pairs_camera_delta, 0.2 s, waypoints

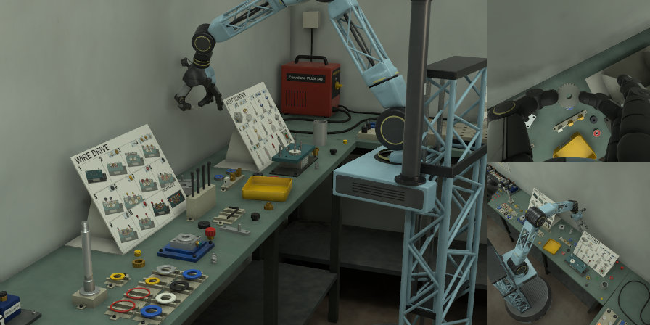R -179 -201 2632, -17 80 58, 79 -25 57, 34, tips 0 -30 157, 30 95 176, 0 27 161, -30 97 176. Base. Camera 809, -1 -96 -28

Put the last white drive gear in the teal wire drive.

position x=+20 y=-50 z=-9 rotation rx=-0.2 ry=+0.1 rz=-0.2 grip=-15 thumb thumb_x=+0 thumb_y=+8 thumb_z=-3 index index_x=+0 index_y=-1 index_z=+0 middle middle_x=+0 middle_y=-14 middle_z=-7 ring ring_x=+0 ring_y=-2 ring_z=+0
